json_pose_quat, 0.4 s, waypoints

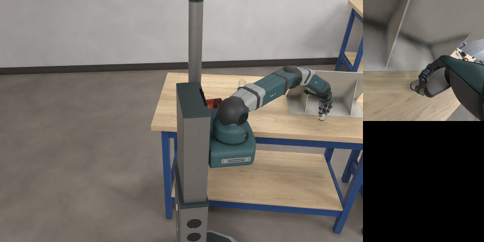R 701 426 915, 0 0 -100, 84 54 0, 21, tips 14 28 124, 21 63 126, 4 64 125. Base. Camera -247 -1021 1960, 9 81 -58, 99 -12 -1
{"arm": {"position": [0.701, 0.426, 0.915], "rotation": [0.000, -0.481, -0.877, 0.000], "gripper": 0.021, "thumb": [0.014, 0.028, 0.124], "index": [0.021, 0.063, 0.126], "middle": [0.004, 0.064, 0.125]}, "base": [0.000, 0.000, 0.000]}

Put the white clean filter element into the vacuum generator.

{"arm": {"position": [0.622, 0.444, 0.960], "rotation": [-0.001, -0.445, -0.895, -0.002], "gripper": 0.006, "thumb": [0.016, 0.042, 0.120], "index": [0.020, 0.052, 0.122], "middle": [0.004, 0.060, 0.124]}}
